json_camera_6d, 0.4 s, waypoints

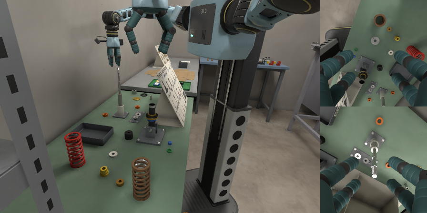R -252 -241 982, -3 92 39, -38 -38 85, 40, tips 18 -28 131, 19 28 131, -19 28 131, -19 -28 131. L -28 -153 460, -3 91 40, -97 6 -22, 55, tips 19 36 131, 19 -36 131, -19 -36 131, -19 36 131. Base. Camera 511, 3 -91 -40
{"right": {"position": [-0.252, -0.241, 0.982], "rotation": [-0.925, 0.123, -0.359, -0.379, -0.376, 0.846], "gripper": 0.040, "thumb": [0.018, -0.028, 0.131], "index": [0.019, 0.028, 0.131], "middle": [-0.019, 0.028, 0.131], "ring": [-0.019, -0.028, 0.131]}, "left": {"position": [-0.028, -0.153, 0.460], "rotation": [0.223, 0.401, -0.889, -0.974, 0.059, -0.217], "gripper": 0.055, "thumb": [0.019, 0.036, 0.131], "index": [0.019, -0.036, 0.131], "middle": [-0.019, -0.036, 0.131], "ring": [-0.019, 0.036, 0.131]}, "base": [0.000, 0.000, 0.000]}

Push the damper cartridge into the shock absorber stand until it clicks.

{"right": {"position": [-0.256, -0.153, 1.023], "rotation": [-0.926, 0.126, -0.357, -0.377, -0.379, 0.845], "gripper": 0.040, "thumb": [0.018, -0.028, 0.131], "index": [0.019, 0.029, 0.131], "middle": [-0.019, 0.028, 0.131], "ring": [-0.019, -0.028, 0.131]}, "left": {"position": [-0.028, -0.153, 0.460], "rotation": [0.223, 0.401, -0.889, -0.974, 0.059, -0.218], "gripper": 0.055, "thumb": [0.019, 0.035, 0.131], "index": [0.019, -0.035, 0.131], "middle": [-0.019, -0.035, 0.131], "ring": [-0.019, 0.036, 0.131]}, "base": [0.000, 0.000, 0.000]}
